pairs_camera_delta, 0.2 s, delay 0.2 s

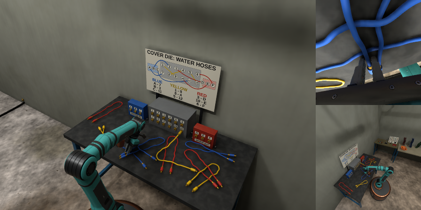R -212 325 1652, -35 89 29, 60 45 -66, 16. Base. Camera 1220, 0 -82 -57

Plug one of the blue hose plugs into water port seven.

position x=-1 y=-2 z=+0 rotation rx=-0.1 ry=+0.4 rz=+0.3 grip=-16 | base forward=+0 left=+0 turn_left=+0.0
